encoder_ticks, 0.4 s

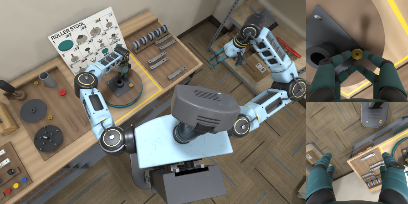R joints 116 71 -82 113 -68 115 138, 376 -303 1192, 0 0 -100, 0 100 0, 112, tips 19 -66 131, 19 66 131, -19 66 131, -19 -66 131. L joints 84 27 -109 68 -87 68 25, 560 176 849, 1 0 -100, 96 -26 0, 23, tips 19 20 131, 19 -19 131, -19 -8 127, -19 7 127. Torso joints 731. Base. Camera -24 165 1861, 33 -14 -93, -16 -98 9
3367,2856,1112,3338,1276,3361,3618,112,19,-66,131,19,66,131,-19,66,131,-19,-66,131,3001,2358,813,2817,1054,2820,2337,23,19,20,131,19,-19,131,-19,-8,127,-19,7,127,731,0,0,2048

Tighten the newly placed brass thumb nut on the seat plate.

3367,2856,1112,3337,1276,3361,3618,112,19,-66,131,19,66,131,-19,66,131,-19,-66,131,2989,2323,823,2729,1073,2830,2981,31,19,23,131,19,-23,131,-19,-15,129,-19,14,129,731,0,0,2048
